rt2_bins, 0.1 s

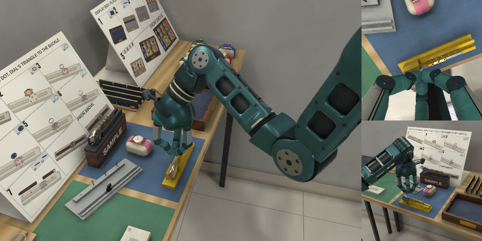R 438 -84 85, 0 1 -100, -74 -67 -1, 0, tips 0 -8 152, 6 4 152, -6 4 152. Base. Camera 166 464 665, 33 -71 -63, -91 -43 0

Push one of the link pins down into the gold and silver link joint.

0 126 126 124 128 128 128 255 128 128 128 128 128 128 128 128 128 128 128 128
